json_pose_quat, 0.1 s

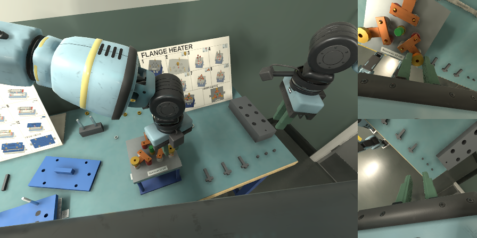R 379 -321 252, 0 -1 -100, 96 -29 0, 23. L 375 -16 173, 1 0 -100, 44 -90 0, 23. Base. Head -7 50. Camera 123 -9 612, 63 -8 -77, -12 -99 0
{"right": {"position": [0.379, -0.321, 0.252], "rotation": [0.004, 0.802, 0.597, -0.002], "gripper": 0.023}, "left": {"position": [0.375, -0.016, 0.173], "rotation": [0.001, 0.974, 0.227, 0.005], "gripper": 0.023}, "base": [0.000, 0.000, 0.000], "head": [-0.121, 0.879]}

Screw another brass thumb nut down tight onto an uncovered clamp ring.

{"left": {"position": [0.374, -0.015, 0.172], "rotation": [0.002, 1.000, -0.020, 0.004], "gripper": 0.000}}
